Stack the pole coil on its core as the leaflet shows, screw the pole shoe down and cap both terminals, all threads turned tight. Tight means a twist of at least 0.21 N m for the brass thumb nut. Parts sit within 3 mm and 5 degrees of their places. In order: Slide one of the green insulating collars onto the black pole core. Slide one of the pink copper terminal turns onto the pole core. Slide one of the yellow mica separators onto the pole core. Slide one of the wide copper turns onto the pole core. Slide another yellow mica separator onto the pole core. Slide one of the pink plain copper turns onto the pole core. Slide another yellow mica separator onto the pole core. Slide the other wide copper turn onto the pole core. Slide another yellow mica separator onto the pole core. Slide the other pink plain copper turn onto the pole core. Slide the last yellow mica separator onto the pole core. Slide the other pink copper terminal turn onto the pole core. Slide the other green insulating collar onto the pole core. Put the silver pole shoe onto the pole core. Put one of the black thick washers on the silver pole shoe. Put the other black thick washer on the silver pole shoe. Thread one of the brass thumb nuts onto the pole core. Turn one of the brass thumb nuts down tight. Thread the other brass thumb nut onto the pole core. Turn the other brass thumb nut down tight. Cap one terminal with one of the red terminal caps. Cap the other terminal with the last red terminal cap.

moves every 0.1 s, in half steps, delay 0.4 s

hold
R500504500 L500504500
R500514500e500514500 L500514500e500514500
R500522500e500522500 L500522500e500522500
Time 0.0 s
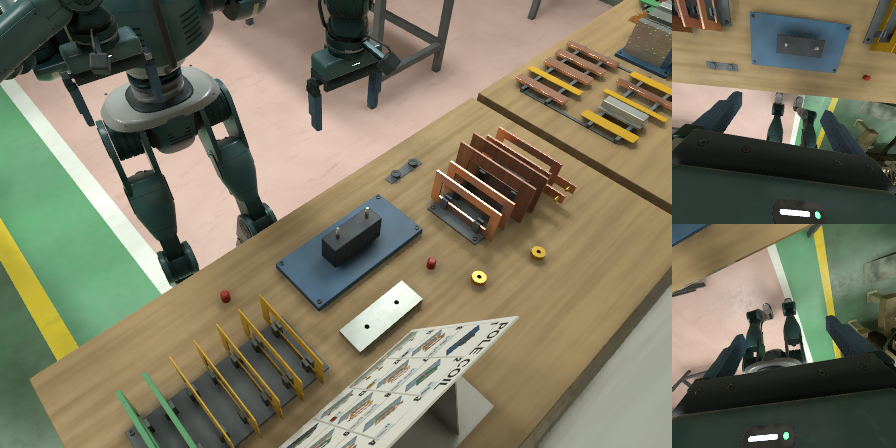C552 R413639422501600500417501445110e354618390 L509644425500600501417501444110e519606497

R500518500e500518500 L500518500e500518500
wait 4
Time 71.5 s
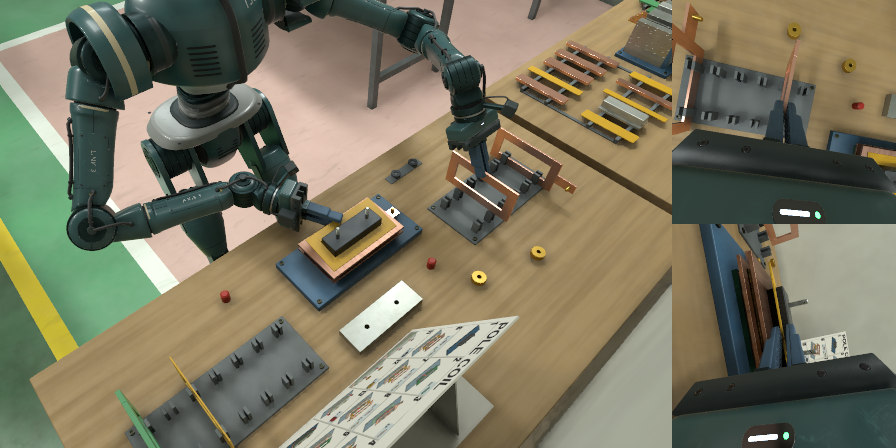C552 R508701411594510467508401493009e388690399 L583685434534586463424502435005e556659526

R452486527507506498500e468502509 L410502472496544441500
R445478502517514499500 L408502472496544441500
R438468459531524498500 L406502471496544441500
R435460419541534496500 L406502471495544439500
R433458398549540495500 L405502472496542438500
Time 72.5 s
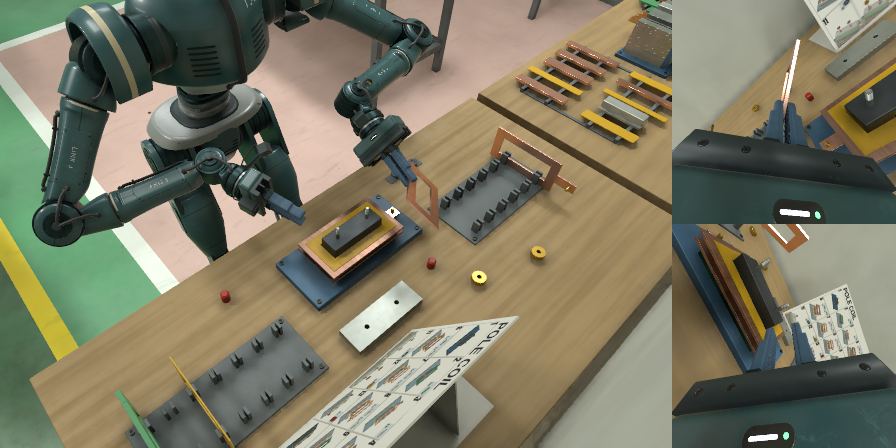C552 R485690399582524448499410456023e371681396 L538683420553528420442581490005e551670526

R444500379554544497500 L428524482495528458500e492512479
R446502380554544497500 L457542491497518473500
R447504379554542497500 L481544497
R446504380552542495500 L496532499500502497500
R446504383553542494500 L500520500
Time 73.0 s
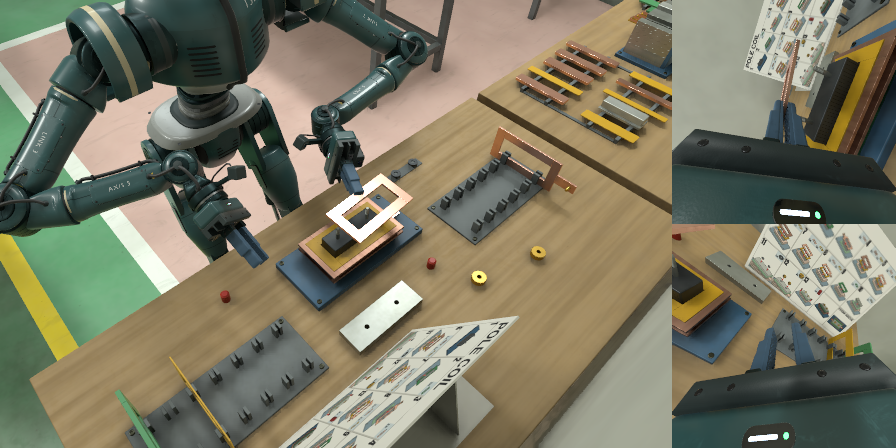C552 R468685367561550438471441425023e361665390 L512685412525502403491600500005e548674520

R448506390552540495500 L503512500
R454514404546536496500 L501508498
R464520426537530498500 L500504500
R480516459521516500500 L500500500497500497500
R493504486
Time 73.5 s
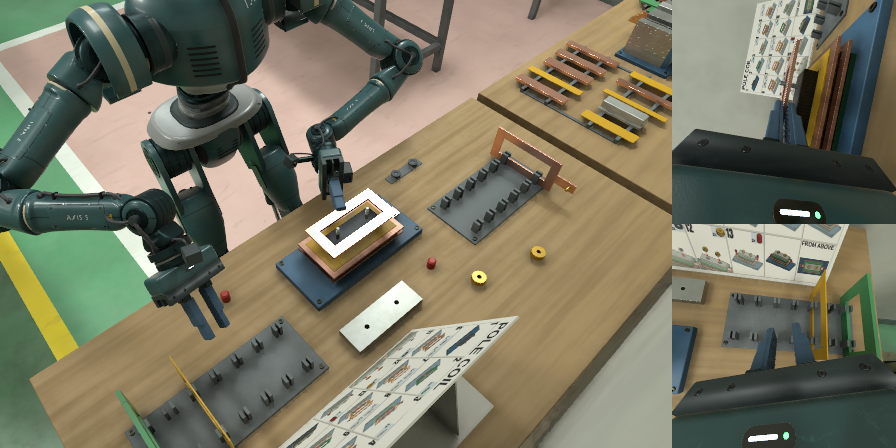C552 R452686331539579453435487425023e363659386 L508695412520500402499600500005e546677520

hold
hold
R505516494 L500500503496500499500
R512532486 L500502503
R513536485500502500500 L502508501
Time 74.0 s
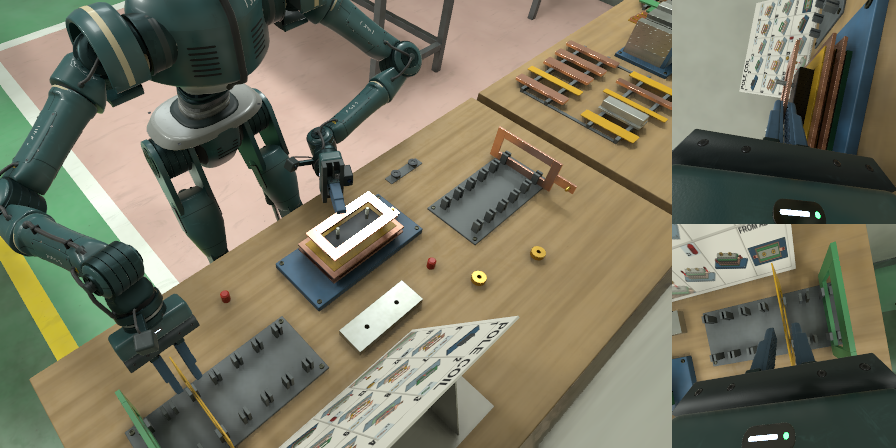C552 R447689321534586463425501434023e369659383 L508696412520500402500600500005e546677520

R509528487500502500477 L500508500
R507518492 L498508499
R504512495 L500510500
L500510500
R500502500 L499508502
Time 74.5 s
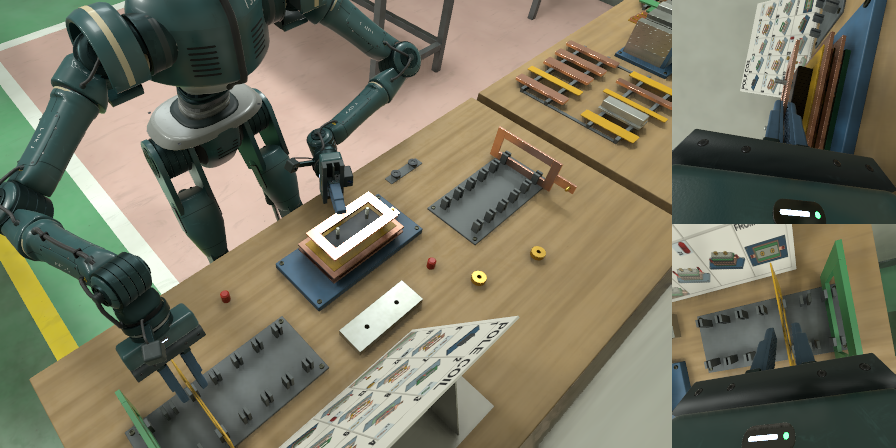C552 R450696318533587463424501434019e373662383 L508698412520498402500600498005e545678521

L500504500
hold
hold
hold
R500494500 L500498500500500500500
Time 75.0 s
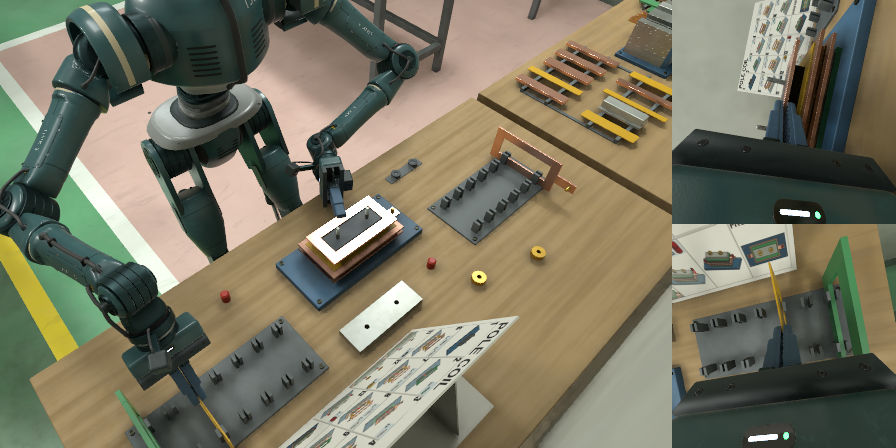C552 R450697317534586462425501434001e374663383 L508700412520498402500600498005e544679521

R500482500 L500498500504500501500
R500464500 L500500500510500504500
R500446503497500500500 L500500500513500506515
R505432510494496500500 L500498500509500505507
R514426520487490499500 L500494500503500503500
R535454554469478502500 L499496502
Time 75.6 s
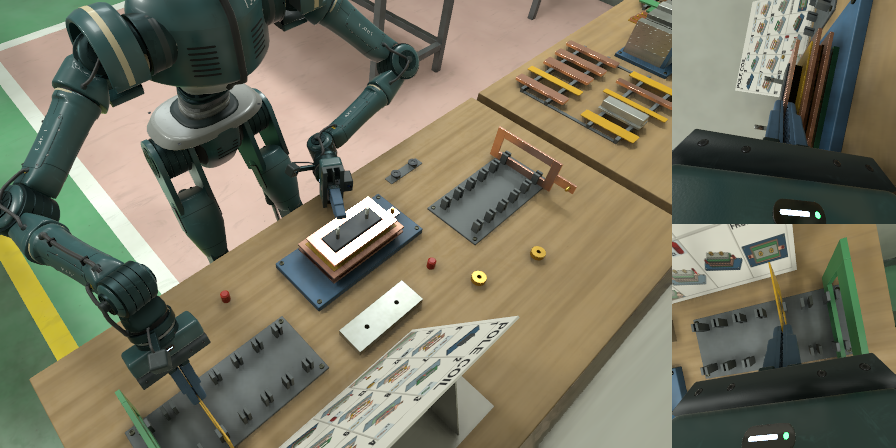C552 R450695317533587463424501434001e374662382 L508701412520502402499600502005e545679520

R555486589451466505500 L495496506e503496497
R568506608442458505500 L484496518
R569508609441458504500 L474494533500498500500
R571508610441456504500 L473490548499498504500
R572504614441456504500e508534512 L488484556496496510513
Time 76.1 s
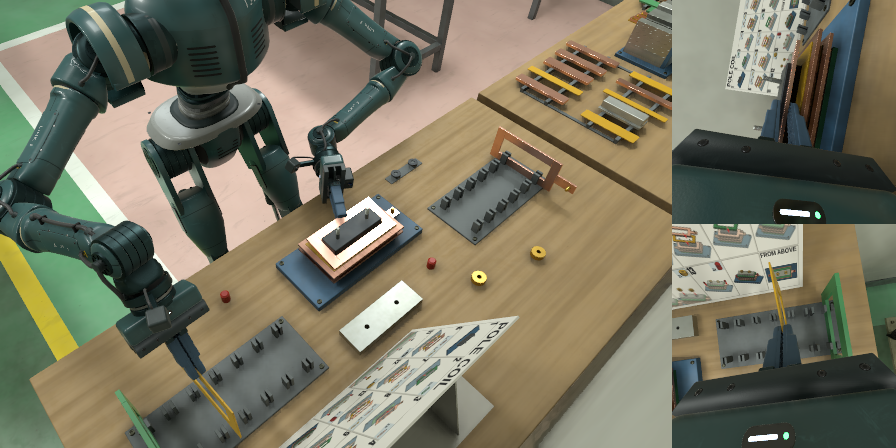C552 R458680329539577449436483425001e370660383 L508700412520509402495600508012e546677520

R572504614441458504500 L529474558491490522500
R572504614441458504500 L569464558486484531500e519466575
R570504615441456504500 L593460558484482539500e522448584
R568504613441458504500 L606458556481480542500e520438589
R570504617441458504500 L615460554483478544500
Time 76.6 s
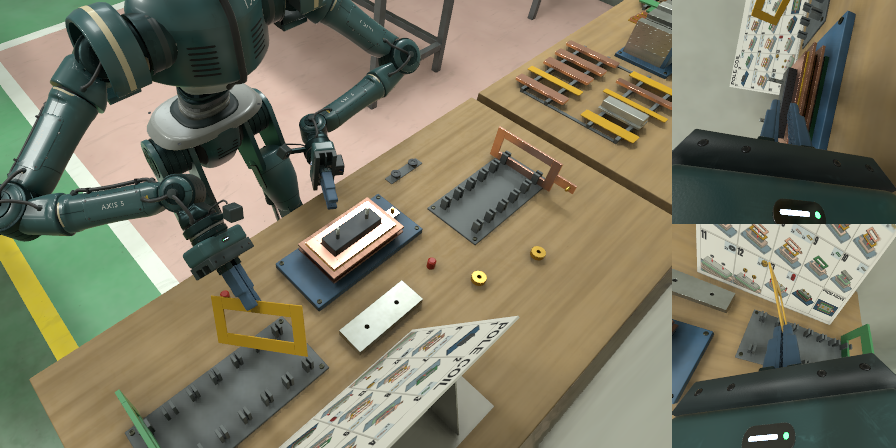C552 R475682356558548435465442426001e370669387 L504697423522508403489599506022e546677530

R571502619439456502500 L618468553483480544500
R569506622441456504500 L619476552483480544500
R562512614444460504500e546524511 L619484549483478544500
R548528588456470501500e537518509 L622494546483478544500
R532544555472480502500 L626500544483478544500
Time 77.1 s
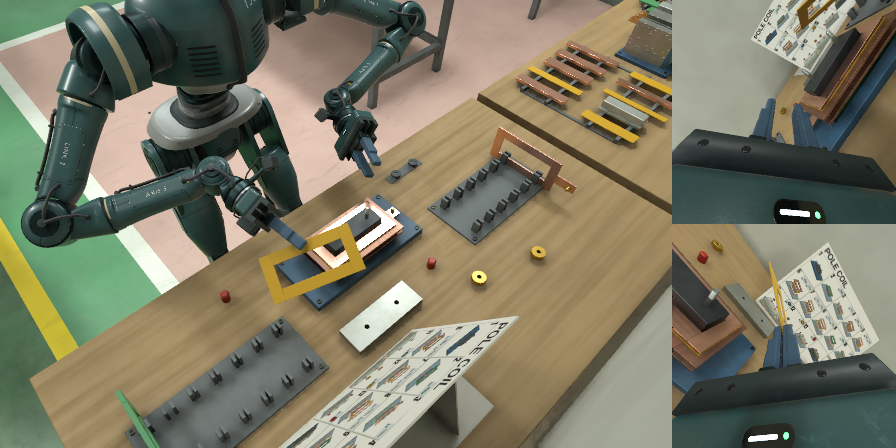C552 R494683388582516445492408461001e380682393 L532686438537505407454588486025e550660553

R516546525487490502500 L626500544483478544500
R505538507 L626500542482480545500
R500528500 L627502540482480545500
R500516497 L626504542483478544500
R500508497 L626504542483478544500
